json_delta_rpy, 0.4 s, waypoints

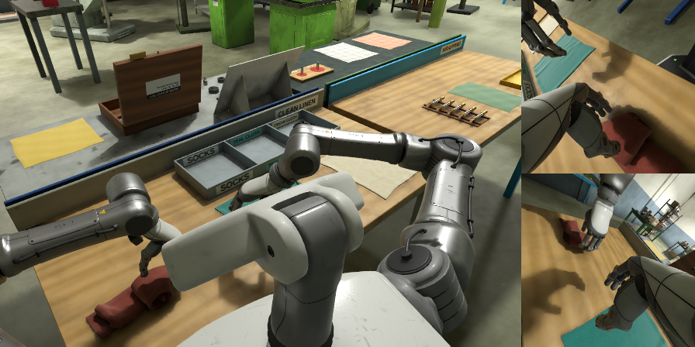R 512 -151 113, 0 0 -100, 61 79 0, 59, tips 12 13 134, 25 88 136, 7 88 135, -12 89 131. L 512 98 58, -2 37 -93, -4 93 37, 58, tips 13 -14 134, 25 -88 136, 6 -88 135, -11 -89 132. Base. Camera -124 123 755, 74 -34 -58, -43 -90 -1

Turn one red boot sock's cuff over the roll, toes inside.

{"right": {"thumb": {"thumb_x": -0.2, "thumb_y": -0.2, "thumb_z": 0.0}, "index": {"index_x": 0.0, "index_y": 0.2, "index_z": 0.0}, "middle": {"middle_x": 0.0, "middle_y": 0.4, "middle_z": 0.0}, "ring": {"ring_x": 0.0, "ring_y": 0.2, "ring_z": 0.0}}, "left": {"position": {"x": -1.0, "y": 0.9, "z": -21.8}, "rotation": {"roll": 2.8, "pitch": -0.3, "yaw": -0.2}, "grip": 0.55, "thumb": {"thumb_x": -0.1, "thumb_y": -0.1, "thumb_z": 0.0}, "index": {"index_x": 0.0, "index_y": 0.2, "index_z": 0.0}, "middle": {"middle_x": 0.0, "middle_y": 0.1, "middle_z": 0.0}, "ring": {"ring_x": 0.0, "ring_y": 0.2, "ring_z": 0.0}}, "base": {"forward": 0.0, "left": 0.1, "turn_left": 0.0}}
